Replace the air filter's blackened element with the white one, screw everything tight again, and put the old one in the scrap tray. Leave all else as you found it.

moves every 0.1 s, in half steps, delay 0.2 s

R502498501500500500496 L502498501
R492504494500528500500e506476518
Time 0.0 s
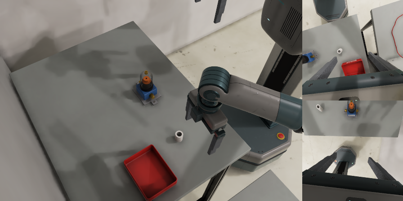C556 R549683480500600500457500590128e512654545 L534710359500600500543500410128e616659342

R474510482500570500500e509466527
R454518471500610500495e510464526
R437524461500636500500e507476513
R426530455499648502496
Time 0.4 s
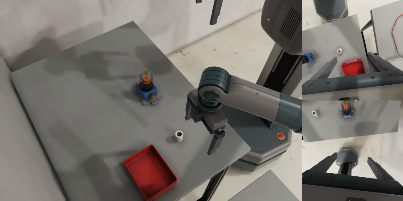C556 R547684478500600500477500597119e513651547 L534710359500600500543500410128e616659342

R421534448499652502500
R421532446499654502496
R422530444499654502500
R424528445500654503495e502488471
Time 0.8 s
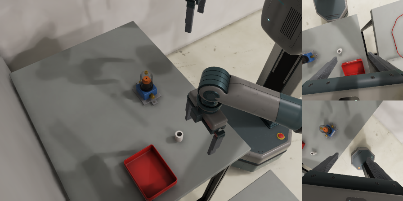C556 R535689470501600501555499583111e514647548 L534710359500600500543500410128e616659342

R422530444500654503500e502490466
R422530444499654504496e502488461
R422528444499654504500e502494458
R424528445499654504496e503496451
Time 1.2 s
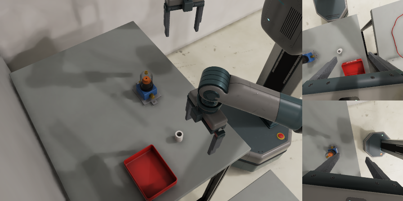C556 R523694461501600501599499511102e514645543 L534710359500600500543500410128e616659342

R426528445499654502500e503496447
R428532443499654502496
R426534445499654502500
R427540448500654503495
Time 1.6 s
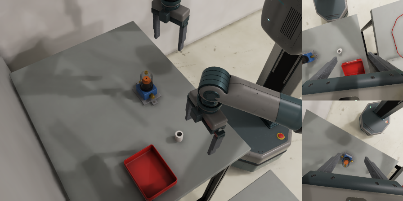C556 R510699451501600501573500431094e515644536 L534710359500600500543500410128e616659342

R430546450500654503500
R435554454500654503496
R440564456499654504500
R452568465500648503497
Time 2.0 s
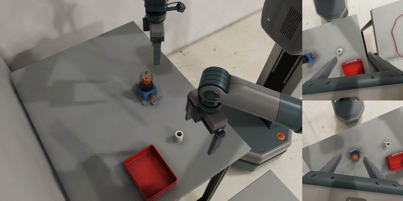C556 R498706443501600501494501400085e516645527 L534710359500600500543500410128e616659342

R467564477499636502500
R483552489499608502500
R494538498499568502500
R500522500
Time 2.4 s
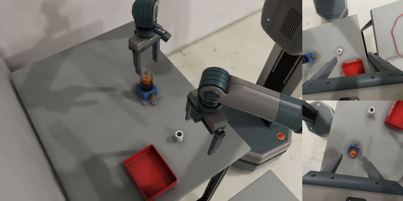C556 R490717437501600501423501436082e516649519 L534710358500600500543500410128e616659342

hold
hold
hold
hold
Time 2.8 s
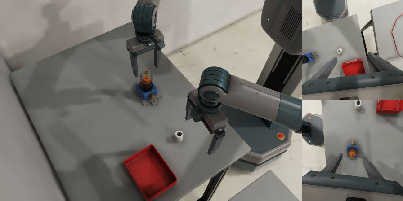C556 R490720436500600500411500454082e516650518 L534710359500600500543500410128e616659342

hold
hold
R502498504
R503496505
hold
R503496505
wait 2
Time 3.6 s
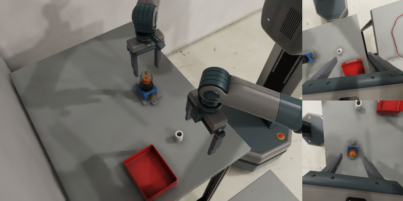C556 R490720437500600500411500453082e516650518 L534710359500600500543500410128e616659342

hold
R499518504500514500500
R497542508500528500500
R498570506500538500500
R500586503500542500500e493542492
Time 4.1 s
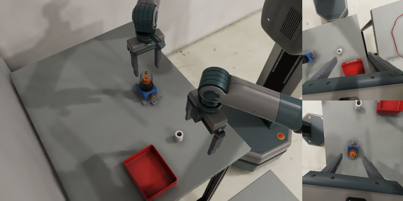C556 R490721437500600500411500455082e516651519 L534710359500600500543500410128e616659342

R500584500499544502500e494538488
R503572500499542502500
R502552501499536502500
R502534504500526500500
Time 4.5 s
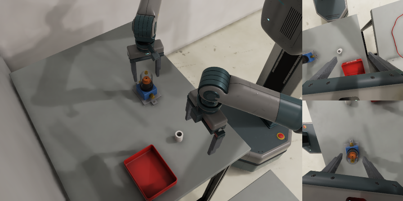C556 R490733437500600500403501476082e515656518 L534710359500600500543500410128e616659342

R502520504500516500500
R502512504
hold
R500502503
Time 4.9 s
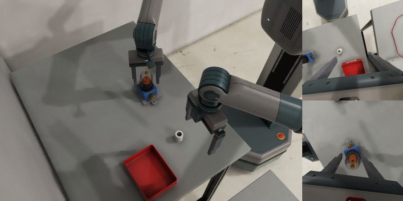C556 R490741437500600500400500493082e514659518 L534710359500600500543500410128e616659342

hold
R500500503500500500461
hold
R503498502
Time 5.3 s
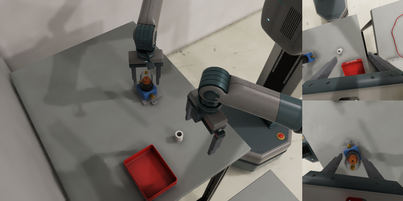C556 R489742437500600500400500494082e514659518 L534710359500600500543500410128e616659342

hold
hold
hold
R502498501500454500500
R502498501500406500500
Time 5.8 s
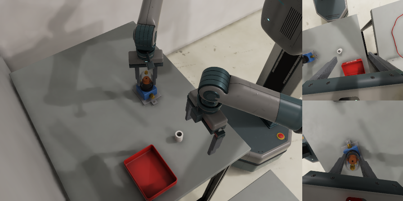C556 R490742437500600500400500494054e514659518 L534710359500600500543500410128e616659342

R502498501500366500500
R500498503500352500500
R500500503500350500500
R500500503500350500500
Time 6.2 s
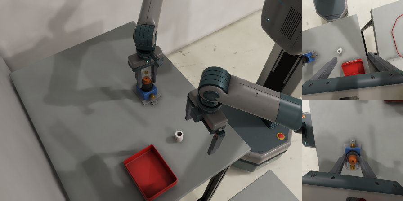C556 R490742437500600500415500447054e514661518 L534710359500600500543500410128e616659342

R500498503500350500500
R500498503500350500500
R500498503500350500500
R500498503500350500500
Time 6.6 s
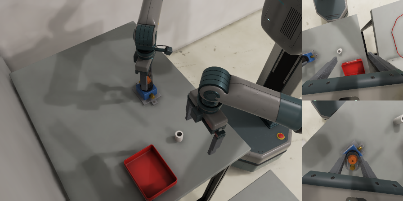C556 R490742437500600500483500401054e513664519 L534710359500600500543500410128e616659342

R500500503500350500500e501508493
R500500503500348500500
R499500502500348500500
R499500502500350500500
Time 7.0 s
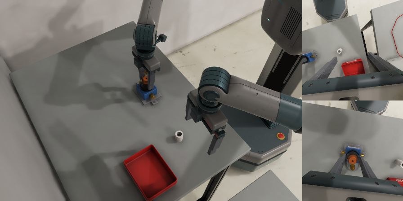C556 R490742437500600500562500422054e513665519 L534710359500600500543500410128e616659342

R500500500500350500500
R500500500500350500500
R502500501500350500500
R502500501500350500500
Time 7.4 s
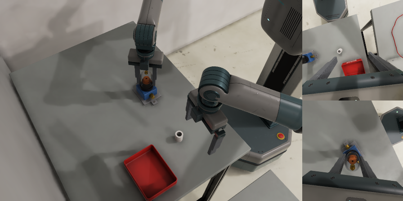C556 R490742437500600500600500495054e513667519 L534710359500600500543500410128e616659342

R502500501500350500500
R502500501500348500500
R502502501500348500500
R502502501500350500500
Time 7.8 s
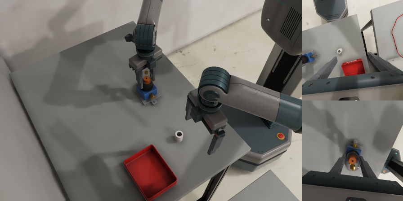C556 R490742437500600500577500564054e513668520 L534710359500600500543500410128e616659342

R502502501500350500500e501508493
R502502501500350500500
R502502504500350500500
R502502504500350500500
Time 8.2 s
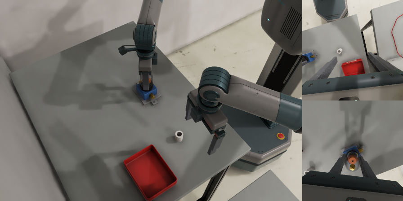C556 R489741437500600500493500600054e513670520 L534710359500600500543500410128e616659342

R502502504500350500500
R502502504500382500500
R502502504500428500500
hold
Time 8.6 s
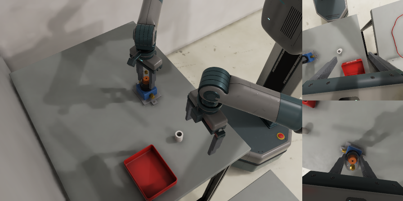C556 R489741437500600500421500561054e512670520 L534710358500600500543500410128e616659342

hold
hold
hold
R500498503
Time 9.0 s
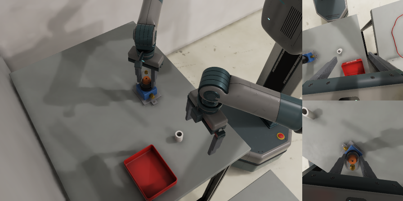C556 R489741437500600500410500543054e512671520 L534710358500600500543500410128e616658342

hold
hold
hold
R500498503500500500500
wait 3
R500498503500500500514
hold
hold
R503498502
R503498502500502500500
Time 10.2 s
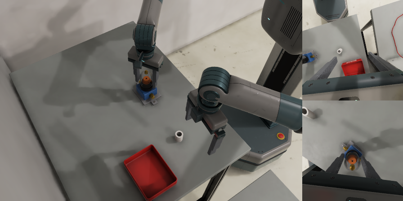C556 R489741437500600500410500543068e512671520 L534710359500600500543500410128e616658342

R503498502500536500500
R503500502500580500500
R502500501499618502500
R502500501499638502500
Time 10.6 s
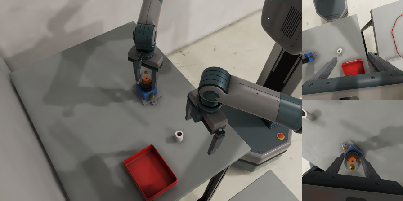C556 R489741437500600500414500551068e512671520 L534710359500600500543500410128e616658342

R502498501500646500500
R502498501500648500500
R502498501500650500500
R500500503500650500500
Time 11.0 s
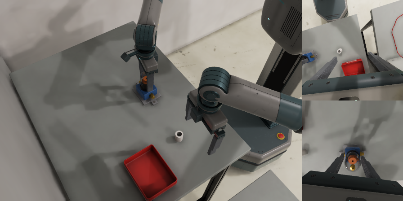C556 R489742437500600500473500596068e512671520 L534710359500600500543500410128e616658342

R500498503500650500500
R502498504500648500500e502494494
R503498502499648502500
R503498502499648502500
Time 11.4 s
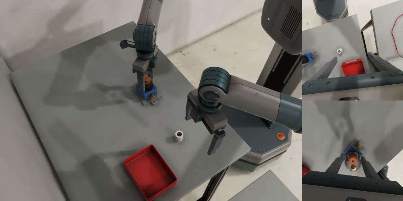C556 R489742437500600500545500590068e513670519 L534710358500600500543500410128e616658342

R502498501499650502500
R500498503500650500500
R500498503500650500500
R503498502500650500500
